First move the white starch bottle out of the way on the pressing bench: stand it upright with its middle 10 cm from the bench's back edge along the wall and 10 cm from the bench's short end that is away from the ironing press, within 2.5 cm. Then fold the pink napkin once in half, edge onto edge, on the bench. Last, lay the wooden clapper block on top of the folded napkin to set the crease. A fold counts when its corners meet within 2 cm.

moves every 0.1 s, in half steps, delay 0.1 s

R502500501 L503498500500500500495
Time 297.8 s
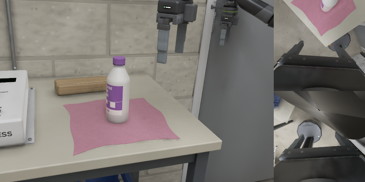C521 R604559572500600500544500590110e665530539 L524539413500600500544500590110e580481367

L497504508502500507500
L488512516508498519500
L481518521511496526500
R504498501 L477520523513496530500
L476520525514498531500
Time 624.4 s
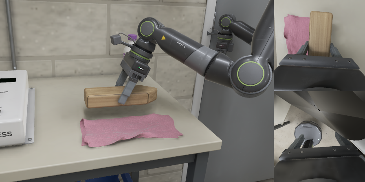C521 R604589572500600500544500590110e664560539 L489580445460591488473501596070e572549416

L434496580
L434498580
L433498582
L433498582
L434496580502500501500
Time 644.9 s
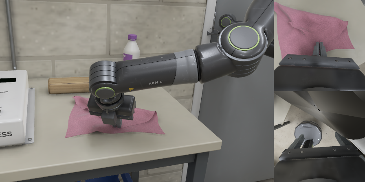C521 R604589572500600500544500590110e665560539 L493593425510581558599500483002e558529395

hold
L504492501
L504490501500500500529
L503492500
hold
L503496502
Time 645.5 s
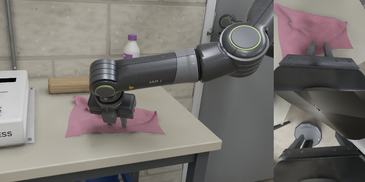C521 R604589572500600500544500590110e665560539 L493592425511581558599499483031e558528395

hold
hold
hold
L500504500499500502504
L499508502499500502476
hold
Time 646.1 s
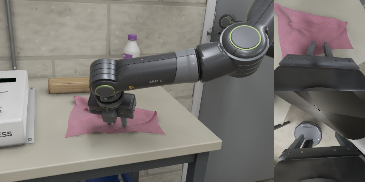C521 R604589572500600500544500590110e665560539 L493592425510581558599500483031e558529395

L500500503
hold
hold
L503498500
hold
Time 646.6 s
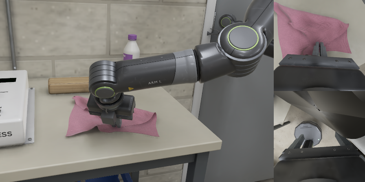C521 R604589572500600500544500590110e665560539 L492593425510581558599500483004e557529396

hold
hold
L503488502
L502478504497500500500
L502474504494500501500
L504476505494500501500
